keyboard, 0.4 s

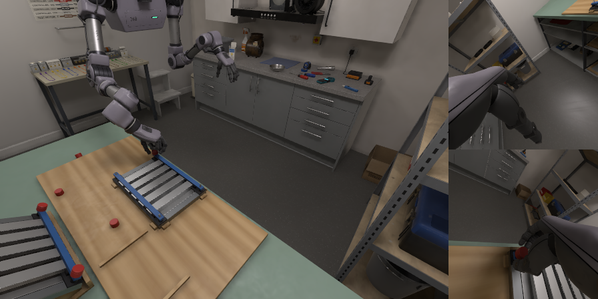R -291 566 748, -1 100 -2, 96 1 28, 31, tips 15 24 125, 23 70 125, 5 70 125, -11 40 66, -27 38 59. L 11 421 1278, 0 100 0, -75 0 66, 96, tips 15 12 123, 26 -105 124, 5 -106 125, -16 -106 122, -40 -102 103. Base. Camera 634, 1 60 80, 100 -2 0

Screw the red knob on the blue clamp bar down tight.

R> a1 s1 q33
